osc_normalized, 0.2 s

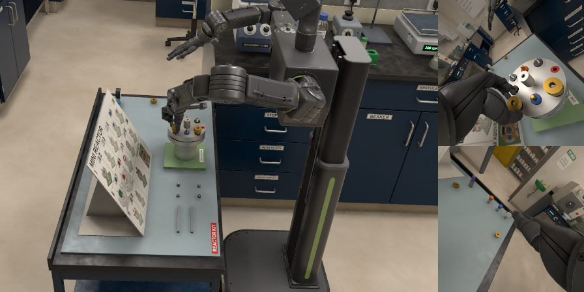R 408 -370 208, 0 -1 -100, 100 1 0, 23, tips 46 87 62, 23 120 82, 4 126 89, -15 122 82, -33 103 72. L 452 37 166, 0 1 -100, -26 97 1, 30, tips 13 -18 104, 20 -61 105, 5 -61 105, -8 -34 55, -18 -32 50. Base. Camera 451 1534 1146, -8 -82 -57, -100 4 8

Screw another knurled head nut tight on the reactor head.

[0.000, -0.003, -0.001, 0.000, 0.000, 0.000, 0.42, 0.000, 0.000, 0.000, 0.000, 0.000, 0.000, 0.000, 0.000, 0.000, 0.000, 0.000, 0.000, 0.000, 0.000, 0.000, -0.002, 0.001, -0.001, 0.004, 0.013, 0.145, 0.22, 0.001, 0.007, 0.000, 0.000, 0.000, 0.000, 0.000, 0.000, 0.000, 0.000, 0.000, 0.000, 0.000, 0.000, 0.000, 0.000, 0.000, 0.000]
